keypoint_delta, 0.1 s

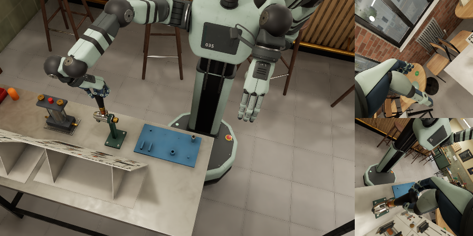R -250 832 671, 0 100 0, 96 0 28, 26, tips 13 19 104, 20 57 105, 5 58 105, -8 36 47. L 198 574 454, 0 100 0, 27 0 96, 81, tips 13 10 103, 18 -89 104, 3 -89 105, -11 -90 102. Base. Camera 1126, 4 82 57, 100 -4 0

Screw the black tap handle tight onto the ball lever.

R500501500500500488499500513t500499500i500500500m500500500r500500500 L499500500500500500500500500 B500500500
